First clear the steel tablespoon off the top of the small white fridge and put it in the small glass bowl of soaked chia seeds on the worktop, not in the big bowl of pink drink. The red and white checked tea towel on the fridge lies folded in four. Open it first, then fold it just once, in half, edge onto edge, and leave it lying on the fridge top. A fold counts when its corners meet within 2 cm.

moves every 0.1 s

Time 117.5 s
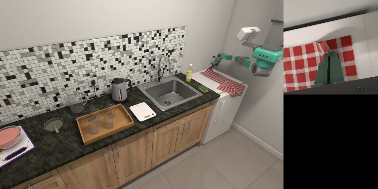C534 R746738756473591532585507552002e785668656

R506525512507504511500
R504517509506503508500
R502509505
hold
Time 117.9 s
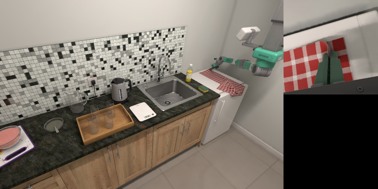C534 R748744759466586539586512550002e787675654

hold
hold
hold
R499501500500500500518
hold
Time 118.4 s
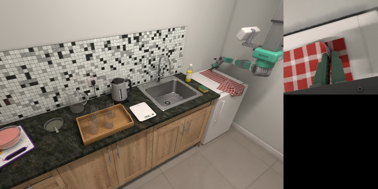C534 R748744759466586539586512550016e787675654

R500500500
hold
R501500501
R504500503501501495500
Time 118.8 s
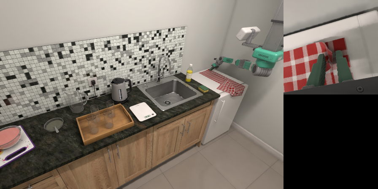C534 R748744759466586539586512550020e787675654

R508501505502502490500
R513500508503504486500
R518500510504504484500
R522496512506504484500
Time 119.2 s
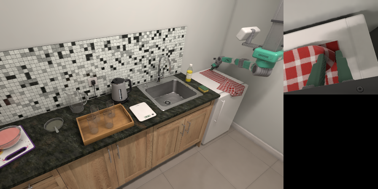C534 R753744762483589543589495546020e784673655

R523492510505504487500
R519480501499503490500
R512468491492502493540e504475503
R504464478489504497540e516470503
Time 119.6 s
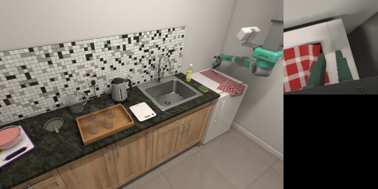C534 R760737763498590543589482543021e785667656

R498468466488507499540e526470498
R492479453490511501540e536476495
R486488446493514502539e539478490
R483494441494516503500
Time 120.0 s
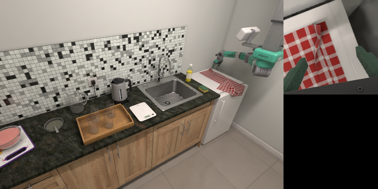C534 R757727747503595532594486531100e799656654

R482495441495517504500
R481497442495517504500
R482496441495517503500
R482495441495517503500
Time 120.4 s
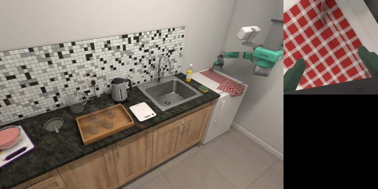C534 R750725724506596526599492509100e809652650

R481495441495517504500
R481495442495516504500
R481495442495517504500
R481495442495517503500
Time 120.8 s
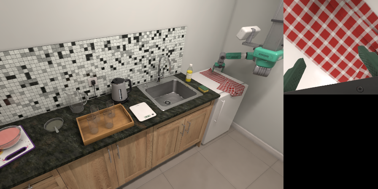C534 R743723701506598520599497486100e814651648

R482495441494517503500
R481495441494516503500
R481495442495516504500
R481495441495517503500
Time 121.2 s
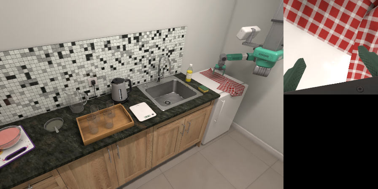C534 R736721678506599513593499464100e815653647

R481495441495517503500
R481495442495517503500
R481495441495517504500
R482495443495516503500
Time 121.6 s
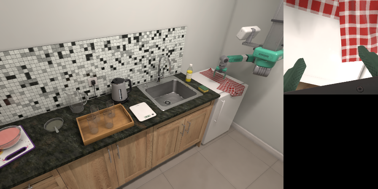C534 R729719655503600506582501443100e813657648

R482495448496515503500
R486496458496512502500
R490497467497509502500
R493498477497506501500
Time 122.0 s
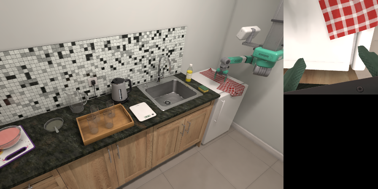C534 R723717637501600502571501429100e808660650

R494499485498504501500
R497499492
hold
hold
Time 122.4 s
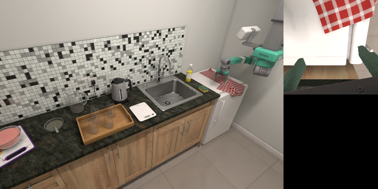C534 R722717633500600500568500427100e806661651

hold
R504512505500499500460
R510524510500497500460
R515536514500495500460
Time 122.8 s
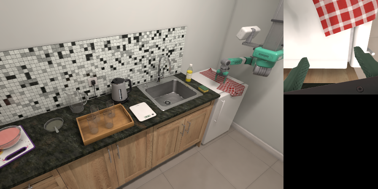C534 R723722635500600500569500428075e809664649

R517540516500494500469e519513488
R515539515500494500500
R513534512500495500500
R508528507
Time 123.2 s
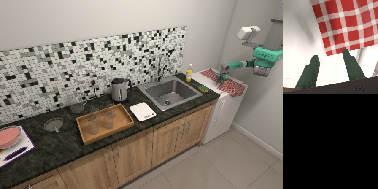C534 R729737641500600499575499434044e815669645

R505523504
R502520502
R500517501
R500511500
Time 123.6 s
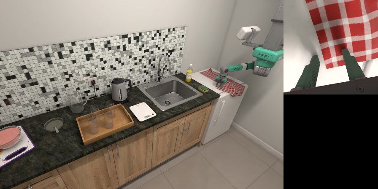C534 R731746642500600500575499434044e816674643

hold
R500500500
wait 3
R500501500
hold
hold
R500502500500499500492
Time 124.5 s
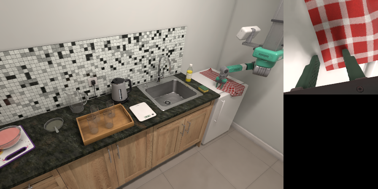C534 R731747642500600500575499434044e816674643

R501501501
R501501500501500500490
R502501498
R503502497500500501491
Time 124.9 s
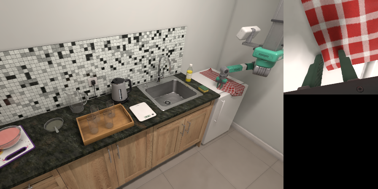C534 R731747642500600500575500434022e816674643

R504502497
R504502497500500500493
R504501496
R504501496500500500494
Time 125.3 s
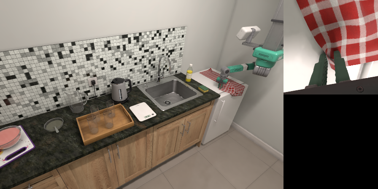C534 R732747641500600500576500434007e818674642

R505502496
R504502497500500500495
R504501496
R503501496
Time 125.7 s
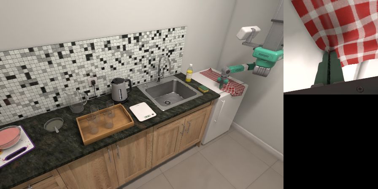C534 R734746639500600500576500435002e819674641

R504502496
R503502497
hold
hold
hold
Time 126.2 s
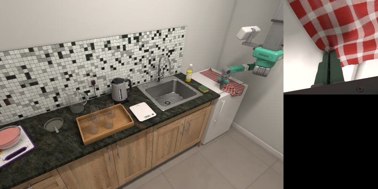C534 R735747639500600500576500434002e820674640

R507487499498497499500
R515473498496494499500
R522460498495491499500
R525455498494490499500
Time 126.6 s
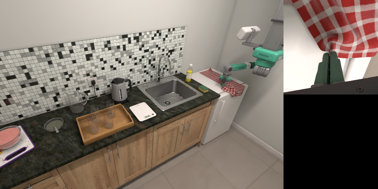C534 R740737638501600496580497440002e825668639

R527453497493488500500e526466485
R531455497493487500500
R537458497493485501500
R541463496493483502500
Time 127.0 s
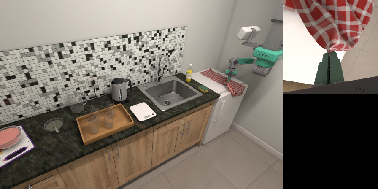C534 R752719637502599488589493456002e836656630

R545468496493482504500
R547473496493482505500
R547481496494482506500
R546488496494482508500
